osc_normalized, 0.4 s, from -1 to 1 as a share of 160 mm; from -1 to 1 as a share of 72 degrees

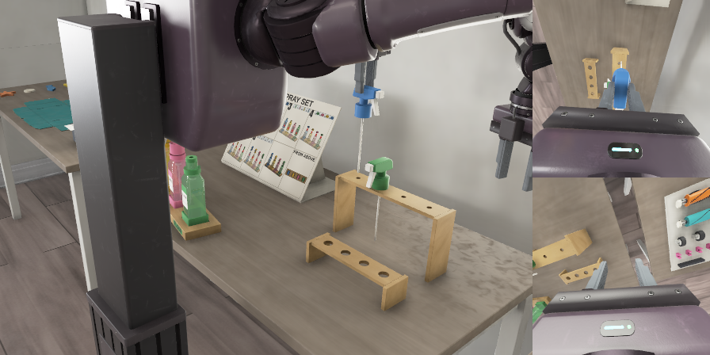R 476 -348 311, -1 0 -100, -27 -96 0, 50. L 537 62 389, 0 0 -100, 100 -4 0, 23. Base. Camera -404 -725 679, 58 71 -40, 77 -63 0

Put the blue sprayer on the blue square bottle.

[0.000, 0.003, 0.001, 0.000, 0.000, 0.000, 0.09, -0.023, 0.032, 0.080, 0.002, 0.001, 0.105, 1.00, 0.000, 0.000, 0.000]
